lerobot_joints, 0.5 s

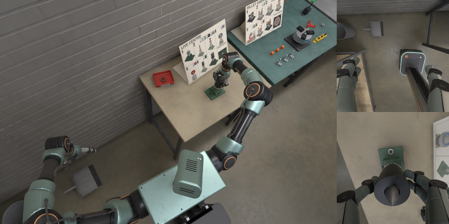R joints -37 130 72 -43 65 164, 500 -581 138, 0 0 -100, 100 1 0, 50, tips 0 -36 145, 12 30 146, -12 32 147. L joints -6 142 118 -43 63 -71, 411 362 229, 0 0 -100, 0 -100 0, 126, tips 0 75 145, 12 -74 147, -12 -74 147. Torso joints 672. Base. Camera 37 102 1248, 35 -23 -91, -48 -88 4
{"right_j1.pos": -37.2, "right_j2.pos": 129.6, "right_j3.pos": 72.2, "right_j4.pos": -42.5, "right_j5.pos": 64.9, "right_j6.pos": 164.1, "right_grip.pos": 40, "right_thumb_x.pos": 0.0, "right_thumb_y.pos": -36.1, "right_thumb_z.pos": 145.5, "right_index_x.pos": 11.5, "right_index_y.pos": 30.2, "right_index_z.pos": 146.5, "right_middle_x.pos": -11.5, "right_middle_y.pos": 32.4, "right_middle_z.pos": 146.6, "left_j1.pos": -6.2, "left_j2.pos": 142.0, "left_j3.pos": 117.5, "left_j4.pos": -43.5, "left_j5.pos": 62.8, "left_j6.pos": -71.3, "left_grip.pos": 100, "left_thumb_x.pos": 0.0, "left_thumb_y.pos": 75.1, "left_thumb_z.pos": 145.4, "left_index_x.pos": 11.5, "left_index_y.pos": -74.1, "left_index_z.pos": 146.5, "left_middle_x.pos": -11.5, "left_middle_y.pos": -74.1, "left_middle_z.pos": 146.5, "t1.pos": 672.1, "forward.pos": 0.0, "left.pos": 0.0, "turn_left.pos": 0.0}

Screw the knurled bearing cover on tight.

{"right_j1.pos": -37.1, "right_j2.pos": 129.4, "right_j3.pos": 72.3, "right_j4.pos": -42.7, "right_j5.pos": 64.8, "right_j6.pos": 164.4, "right_grip.pos": 47, "right_thumb_x.pos": 0.0, "right_thumb_y.pos": -39.6, "right_thumb_z.pos": 145.4, "right_index_x.pos": 11.5, "right_index_y.pos": 37.2, "right_index_z.pos": 146.5, "right_middle_x.pos": -11.5, "right_middle_y.pos": 37.4, "right_middle_z.pos": 146.6, "left_j1.pos": -6.0, "left_j2.pos": 141.9, "left_j3.pos": 117.6, "left_j4.pos": -43.6, "left_j5.pos": 62.9, "left_j6.pos": -71.3, "left_grip.pos": 100, "left_thumb_x.pos": 0.0, "left_thumb_y.pos": 75.2, "left_thumb_z.pos": 145.4, "left_index_x.pos": 11.5, "left_index_y.pos": -74.1, "left_index_z.pos": 146.5, "left_middle_x.pos": -11.5, "left_middle_y.pos": -74.1, "left_middle_z.pos": 146.5, "t1.pos": 672.1, "forward.pos": -0.2, "left.pos": 0.1, "turn_left.pos": 0.0}
